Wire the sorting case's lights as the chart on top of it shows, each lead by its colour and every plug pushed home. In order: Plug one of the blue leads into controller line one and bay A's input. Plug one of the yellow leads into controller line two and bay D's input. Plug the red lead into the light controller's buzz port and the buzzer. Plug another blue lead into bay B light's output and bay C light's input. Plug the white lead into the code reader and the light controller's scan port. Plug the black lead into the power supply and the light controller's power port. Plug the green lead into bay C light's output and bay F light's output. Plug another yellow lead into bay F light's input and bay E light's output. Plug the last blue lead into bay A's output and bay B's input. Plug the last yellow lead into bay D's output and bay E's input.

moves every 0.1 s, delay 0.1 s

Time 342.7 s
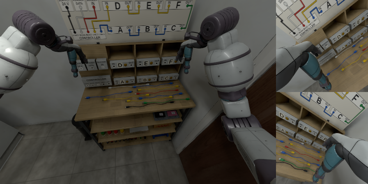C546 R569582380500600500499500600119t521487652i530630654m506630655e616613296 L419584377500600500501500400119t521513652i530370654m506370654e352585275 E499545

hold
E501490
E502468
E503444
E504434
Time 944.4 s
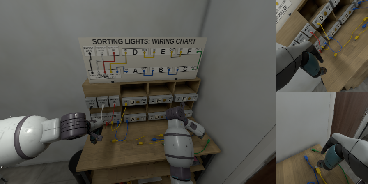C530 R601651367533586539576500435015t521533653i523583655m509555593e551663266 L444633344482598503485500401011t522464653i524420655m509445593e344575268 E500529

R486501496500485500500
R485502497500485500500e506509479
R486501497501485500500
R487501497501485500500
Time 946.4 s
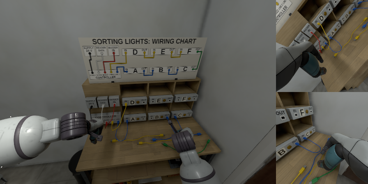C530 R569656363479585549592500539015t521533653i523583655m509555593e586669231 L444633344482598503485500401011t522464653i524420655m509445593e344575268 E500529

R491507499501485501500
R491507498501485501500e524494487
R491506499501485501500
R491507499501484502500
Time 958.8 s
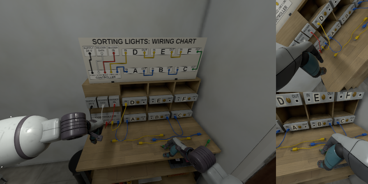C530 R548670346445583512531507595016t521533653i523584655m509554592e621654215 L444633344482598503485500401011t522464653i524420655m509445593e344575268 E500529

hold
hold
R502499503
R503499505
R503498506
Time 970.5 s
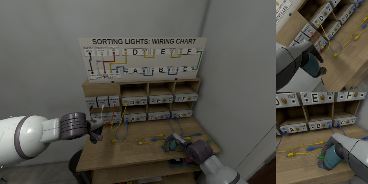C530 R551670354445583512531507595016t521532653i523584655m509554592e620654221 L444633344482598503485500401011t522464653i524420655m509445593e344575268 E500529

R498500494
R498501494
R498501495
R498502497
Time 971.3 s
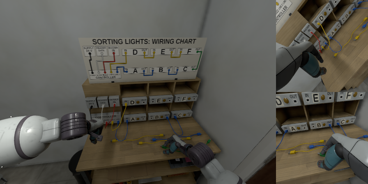C530 R550670351445583513531506595016t521532653i523583655m509554592e620655218 L444633345482598503485500401011t522464653i524420655m509445593e344575269 E500529

R500508499
R500507500
R500507501i499501500
R500506502
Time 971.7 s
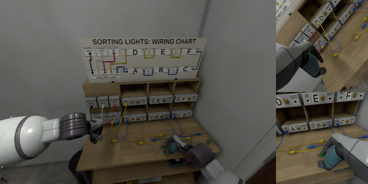C530 R550671352445583514531505595015t521532653i524582655m509554592e620655218 L444634345482598503485500401011t522464653i524420655m509445593e344575269 E500529

R500505502
R500505502i498503501
R500504502i498504501
R500504503i498506501
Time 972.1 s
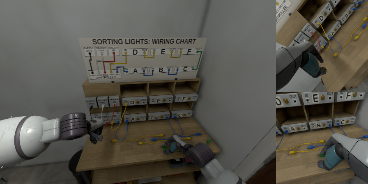C530 R550671352445583513531505595014t521532653i523580654m509554592e620655219 L444633345482598503485500401011t522464653i524420655m509445593e344575269 E500529

R501504503
R501504503i498508501
R501504503i497509502
Ri497510502
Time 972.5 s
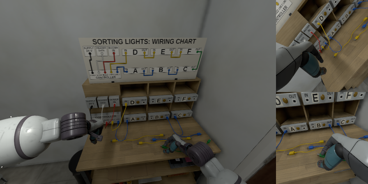C530 R550671353445583513531506595014t521533653i523579654m509554592e620655220 L444633345482598503485500401011t522464653i524420655m509445593e344575269 E500529

hold
Ri498508501
hold
Ri500497499
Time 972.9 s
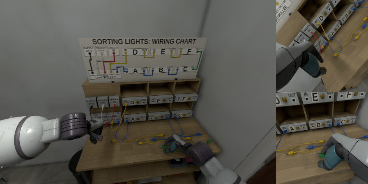C530 R550672353445583512531506595019t521533653i522589656m509554592e620655220 L444634344482598503485500401011t522464653i524420655m509445593e344575268 E500529

Ri501495499
Ri501495499
hold
R501501501
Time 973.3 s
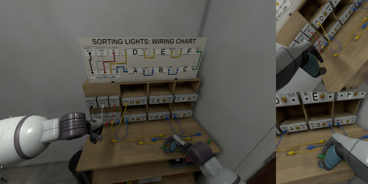C530 R550671353445583512531507595016t521532653i523584655m509554592e620655220 L444633344482598503485500401011t522464653i524420655m509445593e344575268 E500529

Ri500499500
R501501501
R501502501
R500502501
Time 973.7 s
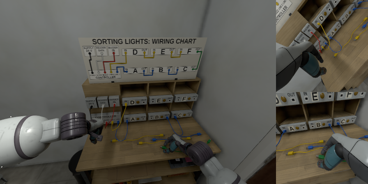C530 R551672354445583512531507595016t521532653i523584655m509554592e620655220 L444633344482598503485500401011t522464653i524420655m509445593e344575268 E500529

R500502501
R500502501
R500502501
R500501501
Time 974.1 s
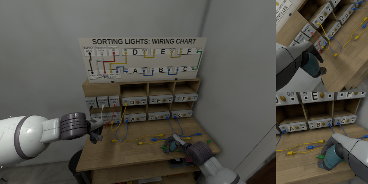C530 R551673354445583512531507595016t521532653i523584655m509554592e620655220 L444633344482598503485500401011t522464653i524420655m509445593e344575268 E500529

R501501501
R501501501
R500502501
R500502501
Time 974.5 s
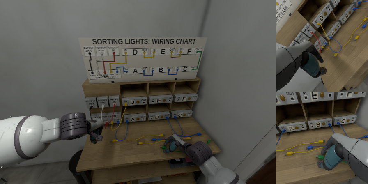C530 R551673355445583512531507595016t521532653i523584655m509554592e620655221 L444633344482598503485500401011t522464653i524420655m509445593e344575268 E500529

R500502501
hold
R500502500
R501502501
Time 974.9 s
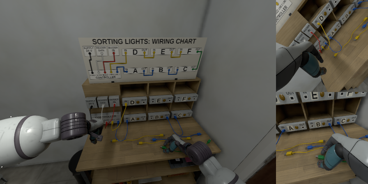C530 R551674355445583512531507595016t521532653i523584655m509554592e620655221 L444633344482598503485500401011t522464653i524420655m509445593e344575268 E500529

R501502501
R500501501
hold
hold
hold
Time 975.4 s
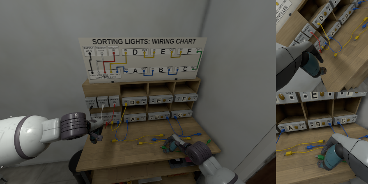C530 R551674355445583512531507595016t521532653i523583655m509554592e619655221 L444633344482598503485500401011t522464653i524420655m509445593e344575268 E500529

R500501501500498499500
R500501502500497498500
R500502502500497497500
R499502502500497497500
R498502501499497497500e506495508
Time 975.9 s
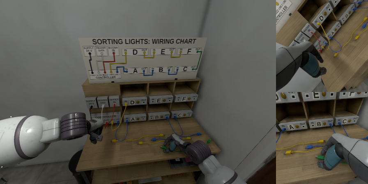C530 R551674356448585511528505596015t521532653i523582654m509554592e621654223 L444633345482598503485500401011t522464653i524420655m509445593e344575269 E500529

R498502501499497497500i499502501
hold
R499503500500499499500i499503501
hold
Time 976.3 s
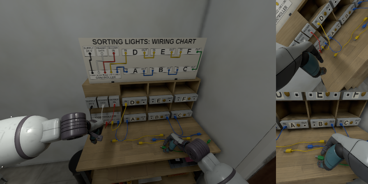C530 R551674357450586509525505597015t521533653i523581655m509554592e623653225 L444634345482598503485500401011t522464653i524420655m509445593e344575269 E500529

Ri499505501
Rt500502500i500500501
Rt500505500i500496500
Rt500505500i500495500
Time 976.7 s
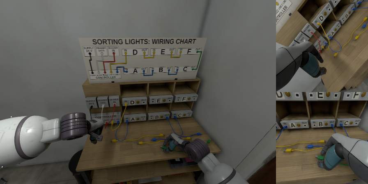C530 R551674357451587509525504597012t521534653i523580655m509554592e623652225 L444634345482598503485500401011t522464653i524420655m509445593e344575269 E500529

Rt500505500i501494500
Rt500505500i501494500
Rt500505500i501493500
Rt500505500i501493500
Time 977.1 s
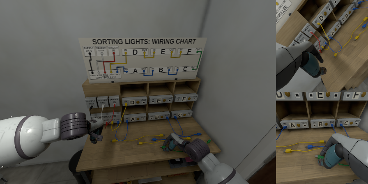C530 R551674357451587509525504597003t521541653i524575656m509554592e623652225 L444634345482598503485500401011t522464653i524420655m509445593e344575269 E500529

Rt500505500i501493500
Rt500504499i500494498
Rt501510496i502488495m500500497
Rt502517494i503481492m500499496
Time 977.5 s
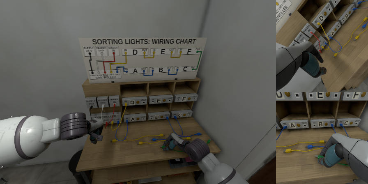C530 R551675357451586509525504597001t521542653i524572656m509554592e623652225 L444634345482598503485500401011t522464653i524420655m509445593e344575269 E500529

Rt502519493i503481492m500500496
Ri503481493m500500496
Rt502518494m500500496
Rm500500496
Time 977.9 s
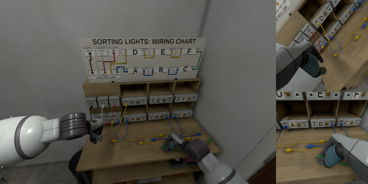C530 R551675356451587509525504597000t521543653i525571655m509554586e623652225 L444633345482598503485500401011t522464653i524420655m509445593e344575269 E500529

hold
Rm500500496
hold
R499501500m500500496
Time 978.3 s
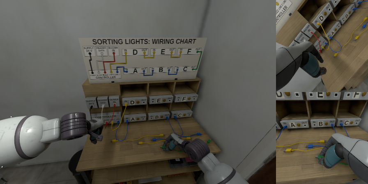C530 R551675356451587509525505597000t521543653i525571655m509554582e623652225 L444633345482598503485500401011t522464653i524420655m509445593e344575269 E500529

R499500500
R499498500m500501498
R500495499t502513497i502487496m500502499
R501492499t502508498i501492497
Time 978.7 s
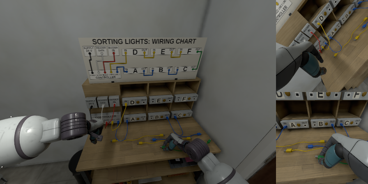C530 R551674356451587508525505597000t521543653i525571655m509555579e623652225 L444633344482598503485500401011t522464653i524420655m509445593e344575268 E500529

R501491499502500500500
R501491499504500499500
R501492499506500499500
R501493499509500498500
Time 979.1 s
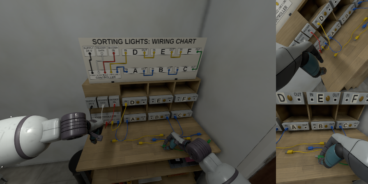C530 R551670356452587513525499597001t521543653i525572655m509556579e624652224 L444633345482598503485500401011t522464653i524420655m509445593e344575268 E500529

R501494499511500497500
R501495498512500497500t502509498i501489497
R501494499513500497500t502508498i501490497
R501495498514500497500t502510497i501489496
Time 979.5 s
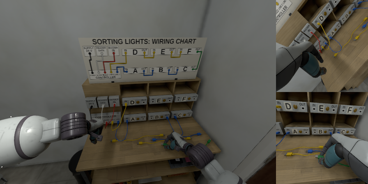C530 R552667356456585528524482595001t521542653i524572655m509556579e622654216 L444633345482598503485500401011t522464653i524420655m509445593e344575268 E500529

R501494499514500497500t503512497i502487496
R501494499514500497500t503514496i502485495
R501494499514500497500t503516495i503484495
R501495498514500497500t503517494i503482493
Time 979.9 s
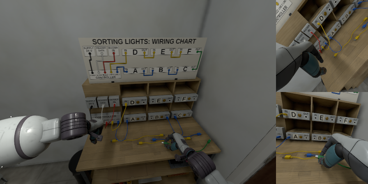C530 R553664357460580544522462590001t521543653i524571655m509556579e618656207 L444633345482598503485500401011t522464653i524420655m509445593e344575268 E500529

R501494498514501497500t503518494i503481493
R501495498514501497500
R501496498514500497500
R501497499514500497500
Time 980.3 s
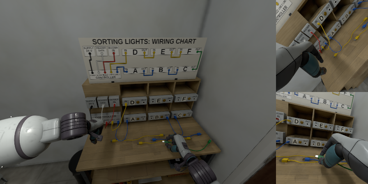C530 R553661357463573558521446581000t521543653i524571655m509556579e612658200 L444633345482598503485500401011t522464653i524420655m509445593e344575269 E500529

R501497499514500497500
R501497499514500497500
R502497498513500497500
R502497499513500497500
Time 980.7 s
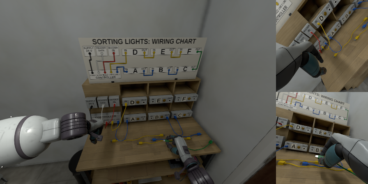C530 R554659356467560573517428567000t521543653i524571655m509556579e601662191 L444633345482598503485500401011t522464653i524420655m509445593e344575268 E500529

R501497499514500497500
R501497500514501497500
R501497500514500497500
R501497500514500497500
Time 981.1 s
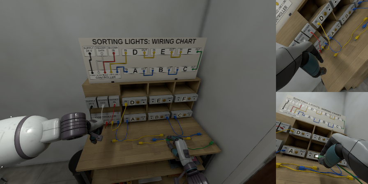C530 R555657357470546583513415551000t521543653i524571655m509556579e590665188 L444633345482598503485500401011t522464653i524420655m509445593e344575269 E500529

R501497499514500497500
R501497499513500497500
R502497499513500497500
R501498499514500497500
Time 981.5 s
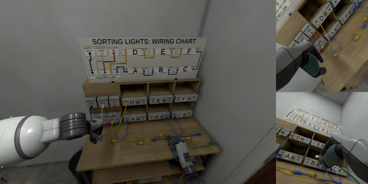C530 R555654356471530591508406534000t521543653i524571655m509556579e580668187 L444633345482598503485500401011t522464653i524420655m509445593e344575269 E500529

R501499500514500497500e475507506
R500498501513500497500
R500498501513500497500
R500498501514500497500t503515495i502484494
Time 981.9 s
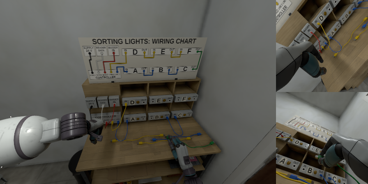C530 R556653356473515595504402517000t521543653i524571655m509556579e572670189 L444633344482598503485500401011t522464653i524420655m509445593e344575268 E500529

R501499500514500497500t503514496i502486495e495503514
R501498501513500497500t503516495i502484494e506502515
R501498501513500497500t503517495i503482494e512501515
R501499501513500497500t503518494i503482493e514501517
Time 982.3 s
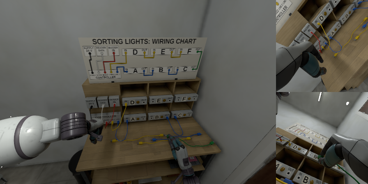C530 R556651356473495596499400494000t521543653i524571655m509556579e571671196 L444633344482598503485500401011t522464653i524420655m509445593e344575268 E500529

R500498501512500497500t503517495i503483494e516500517
R500499501511499497500t503515496i502485495e519499516
R500499501510499497500t503513496i502487496e519498516
R501500501508500498500t503511497i502489497e516498513
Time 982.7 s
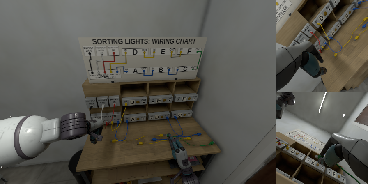C530 R556650356472480594495403478001t522543653i524571655m509556579e578671203 L444633344482598503485500401011t522464653i524420655m509445593e344575268 E500529

R500499501507500498500t502508497i501491497
R500499500506500498500t502508498
R500499500504500499500
R500499501503500500500
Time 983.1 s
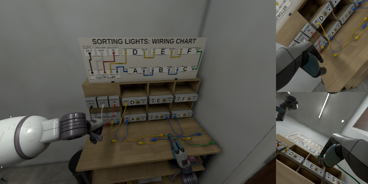C530 R556649356472473592492405469001t522542653i524571655m509556579e580671207 L444633344482598503485500401011t522464653i524420655m509445593e344575268 E500529

hold
hold
hold
R500501499499500499500
R500501499498499500500
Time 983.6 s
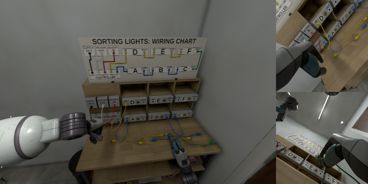C530 R556649357472471592493406468001t522542653i524571655m509556579e580671208 L444633344482598503485500401011t522464653i524420655m509445593e344575268 E500529

R500502500496499501500
R499503500494499501500
R498505499491499501500
R498505499489498501500
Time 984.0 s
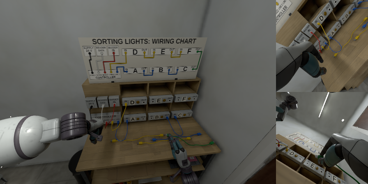C530 R556650356471476593493404473001t522542653i524571655m509556579e581671205 L444633344482598503485500401011t522464653i524420655m509445593e344575268 E500529

R499506499487498502500t501510497
R499506500487498502500t501512496i502489496
R498507499487498502500t501510497i502491497
R498506500487498502500t501511497i502489497
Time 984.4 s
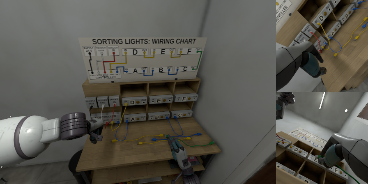C530 R555654357468494595497400493001t522543653i524572655m509556579e586669198 L444633344482598503485500401011t522464653i524420655m509445593e344575268 E500529

R499506500486498502500t501513496i502487496
R499506500486498502500t501508498i501491497
R499506500487498502500t501510497i501489496
R498506500487499502500t502512497i502487496
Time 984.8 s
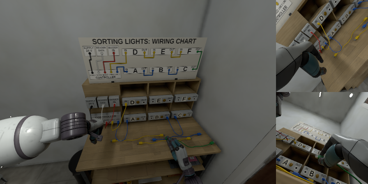C530 R554657357465512593500401513001t522543653i524572655m509556579e591666194 L444633344482598503485500401011t522464653i524420655m509445593e344575268 E500529

R498507500486499502500t502514496i503486495
R498507500486498502500t502512496i502488496
R499505500487498501500t502514496i502486495
R499506500487498502500t502516495i502484494
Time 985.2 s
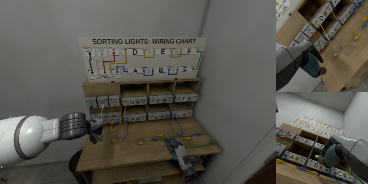C530 R553661357463527589502405530001t522543653i525571655m509556579e596664192 L444633344482598503485500401011t522464653i524420655m509445593e344575268 E500529

R499507500487498502500t502517494i503482493
R498508501487498502500t502518494i503481493
R498510501487498502500
R499511501487498502500t502516495i502484494
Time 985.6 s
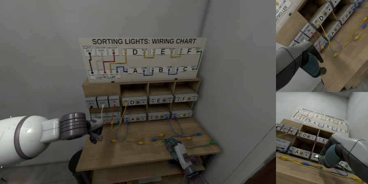C530 R552665357459544580504413550000t521543653i525571655m509556579e606660193 L444633344482598503485500401011t522464653i524420655m509445593e344575268 E500529

R499510501487498501500t502514496i502485495
R500509502488498501500t502513497i502487496
R500507501490498501500t502515496i502485495
R499506500492499501500t502513496i502487495
